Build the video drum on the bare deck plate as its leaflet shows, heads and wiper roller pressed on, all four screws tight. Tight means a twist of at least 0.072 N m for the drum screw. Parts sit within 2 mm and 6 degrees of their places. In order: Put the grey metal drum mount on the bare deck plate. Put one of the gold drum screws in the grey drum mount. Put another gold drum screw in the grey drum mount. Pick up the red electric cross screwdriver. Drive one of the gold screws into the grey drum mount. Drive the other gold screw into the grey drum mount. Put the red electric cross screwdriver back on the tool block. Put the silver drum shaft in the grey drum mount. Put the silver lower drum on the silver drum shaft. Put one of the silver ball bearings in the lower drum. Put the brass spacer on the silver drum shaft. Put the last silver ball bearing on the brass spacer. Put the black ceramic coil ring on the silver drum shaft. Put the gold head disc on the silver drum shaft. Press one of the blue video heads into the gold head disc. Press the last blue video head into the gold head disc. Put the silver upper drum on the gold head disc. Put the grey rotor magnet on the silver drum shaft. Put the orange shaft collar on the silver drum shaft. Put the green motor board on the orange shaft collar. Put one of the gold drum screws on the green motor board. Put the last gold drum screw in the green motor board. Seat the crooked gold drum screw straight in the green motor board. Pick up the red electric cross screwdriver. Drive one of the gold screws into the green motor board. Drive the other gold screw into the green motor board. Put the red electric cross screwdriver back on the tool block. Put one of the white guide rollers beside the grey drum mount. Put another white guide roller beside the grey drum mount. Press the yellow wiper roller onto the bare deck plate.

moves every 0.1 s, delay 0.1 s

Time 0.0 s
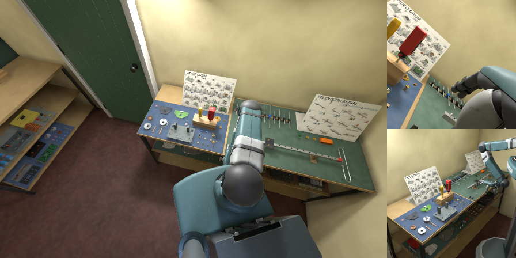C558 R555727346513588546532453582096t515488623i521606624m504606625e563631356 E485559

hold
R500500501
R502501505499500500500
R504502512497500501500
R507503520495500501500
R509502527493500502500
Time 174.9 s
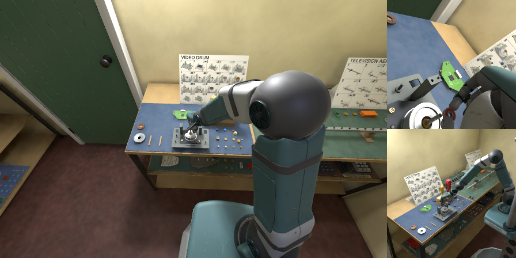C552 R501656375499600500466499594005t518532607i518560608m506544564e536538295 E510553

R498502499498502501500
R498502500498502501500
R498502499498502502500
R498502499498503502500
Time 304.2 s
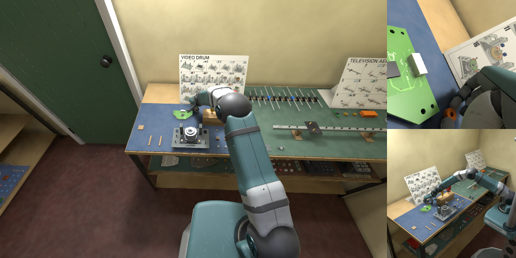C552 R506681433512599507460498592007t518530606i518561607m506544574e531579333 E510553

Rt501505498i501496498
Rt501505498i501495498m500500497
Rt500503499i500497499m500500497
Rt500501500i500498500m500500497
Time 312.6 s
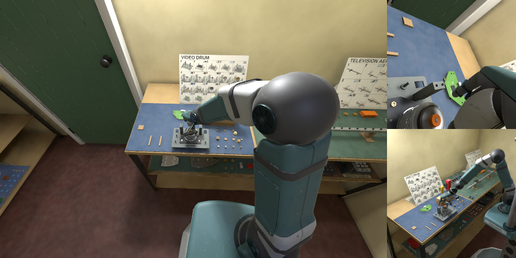C552 R499651376510599508448498585062t515492624i515595627m506544574e536536291 E510553

R496494517498507504500t500504500
R496498521497508505500
R495501523497509505500t500499499i500507498
R495504524497509506500t500508501i500497500m500500499
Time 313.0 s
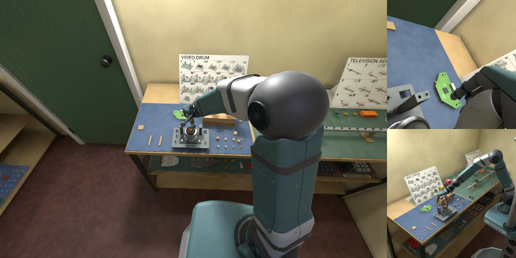C552 R497649384504600503458499591058t515496624i515594627m506544574e535539296 E510553

R496505524498509506500t500501500i500504498m499500500
R496506523498509506500m499500500
R496507523498510506500m500500501
R495508523498510506500
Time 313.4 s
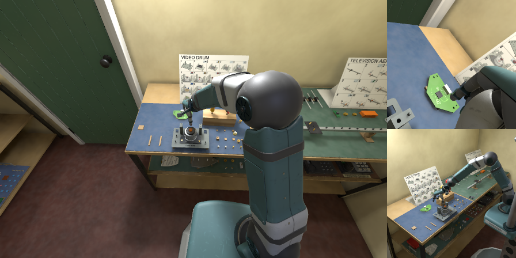C552 R495652394495600499472500596056t515498625i516593627m506544574e533544304 E510553

R495509523499509506500
R496510522499509506500
R496511522499509506500t500507501i500502500m500500499
R496512522500509506500t500518501i500491501m500500497
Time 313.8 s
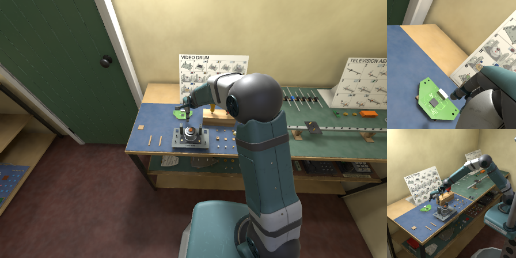C552 R492656404486599498485500599055t516498625i516594627m506544575e531550312 E510553

R496513522500508506500t500498500i500504498m500500499
R496514522500508506500t500494499i500505498m500500501
R496515521500508506500t500490499
R497516518500507505500
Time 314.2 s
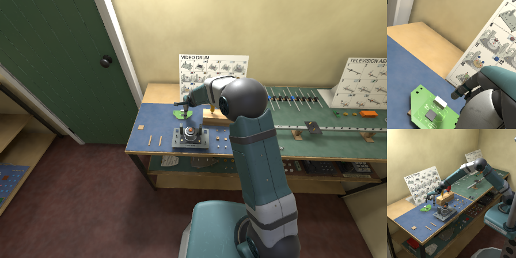C552 R490662413477597499497500600056t516499625i515596626m506544574e529558319 E510553

R497516514500505504500
R498514510501504503500
R499511505501502502500
R500506502
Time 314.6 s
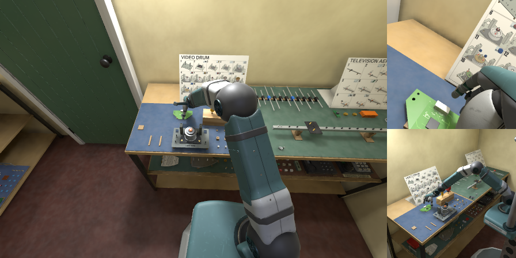C552 R489668418473596501503500600058t515497625i515597626m506544574e528563323 E510553

hold
R501500500
hold
hold
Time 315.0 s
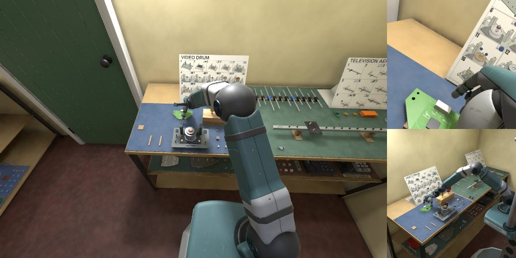C552 R489669418473596501503500600058t515497625i515597626m506544574e528564324 E510553

hold
R496504501
R492509503500499500500
R493515502
R498517501
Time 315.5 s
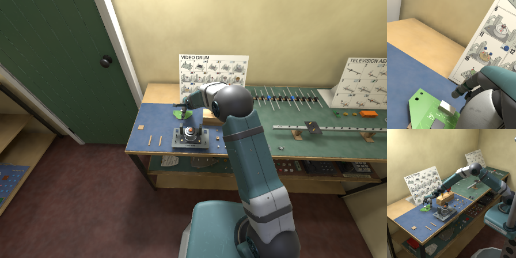C552 R487672419473596500502500600058t515497625i515597626m506544574e526567325 E510553

R501513500
R501508500
R500503500
hold
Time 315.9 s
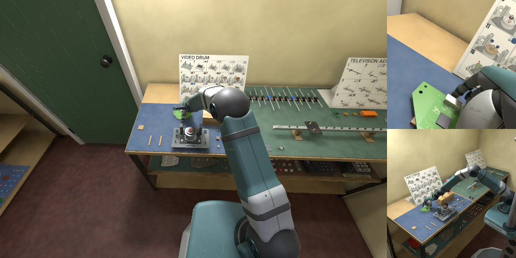C552 R487676419472596501502500600058t515497625i515597626m506544574e526569327 E510553

Rt500504500i500495500
hold
Rt500504500i500496500
Rt500504500i500496500
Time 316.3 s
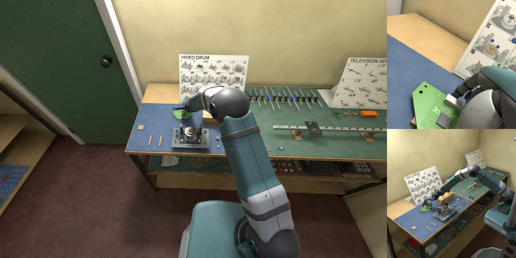C552 R487676419472596501502500600049t516503625i516590626m506544574e526569327 E510553

Rt499504500i499496500
Rt500504500i500496500
Rt500501500i500501500
Rt500504500i500496500m500500499
Rt500509500i500490500m500500497
Rt500513500i500486500
Ri501488500m500500497
Rt500514500i501486500m500500497
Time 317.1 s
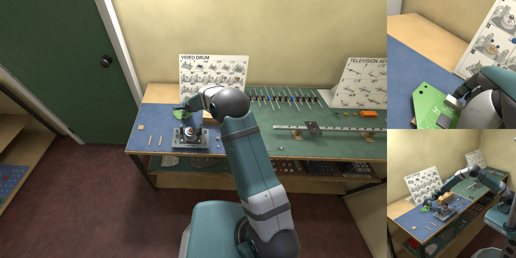C552 R487676419472596501502500600045t515505625i515587625m506544571e526569327 E510553

Rm500500497
R501500500m500500497
Rm500500497
hold
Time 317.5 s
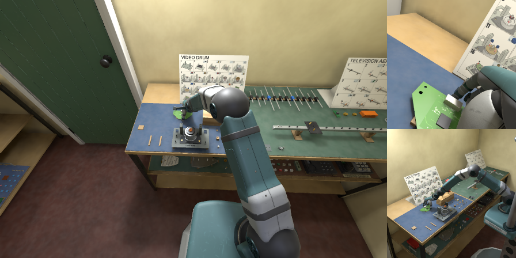C552 R487676419472596501502500600045t515505625i515587626m506544567e526569327 E510553

R500497500m500500497
R500492499
R501485498
R503478494m500501498
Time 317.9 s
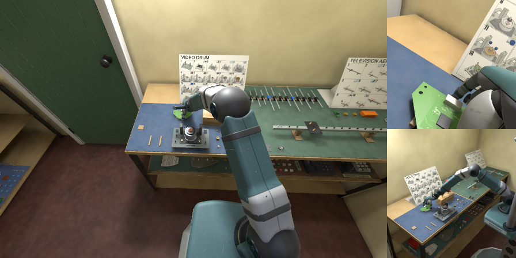C552 R487673419472596501502500600045t515505625i515587626m506544564e526567325 E510553

R505472486
R508468477
R512468468
R515470463499501500500
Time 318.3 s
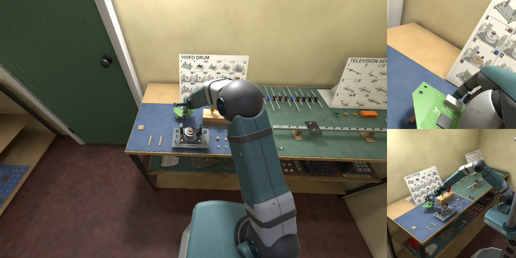C552 R491660409472596501502499600046t515505625i515587626m506545563e530554316 E510553

R517473459
R518477457
R518481455500501500500
R518486455
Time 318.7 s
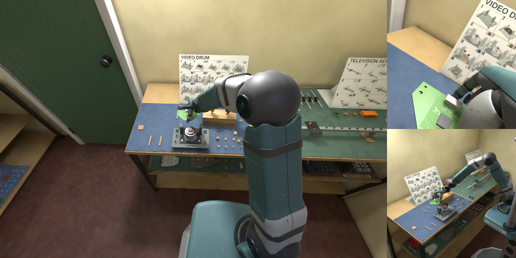C552 R498650391472596502504499600046t515505625i515587626m506545563e535541300 E510553

R516493459
R513501466
R508508477
R505510488499501500500
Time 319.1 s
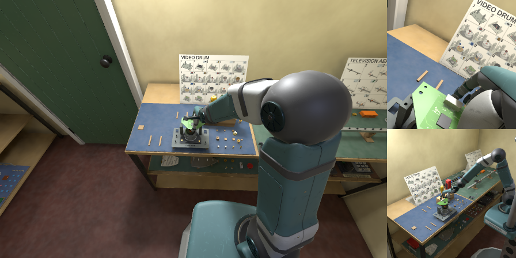C552 R503650377472596502504499600046t515505625i515587626m506545563e539535291 E510553

R502507496
R500502499499500500500
R500500500
hold
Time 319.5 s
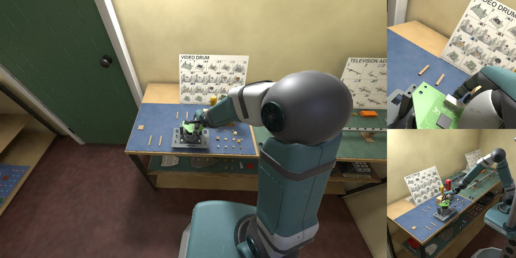C552 R504652376472596501505500600046t515505625i515587626m506545563e539536291 E510553

R499500500
R496501500
R493502501500499501500
R492502501
R492502500500499501500
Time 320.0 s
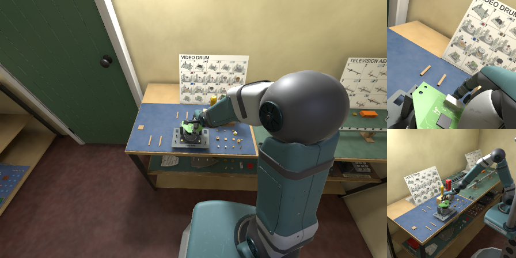C552 R502652376471596501504500600046t515505625i515587626m506545563e538536292 E510553

R494501500
R496501500
R498501500t502515500
R499502500
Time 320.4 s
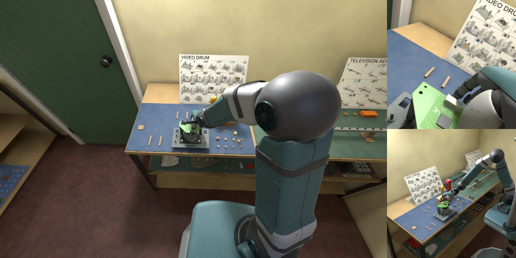C552 R500653376471596501503500600046t515505625i515587626m506545563e537537293 E510553

R500502500
R500503500
R500503500
R500504500
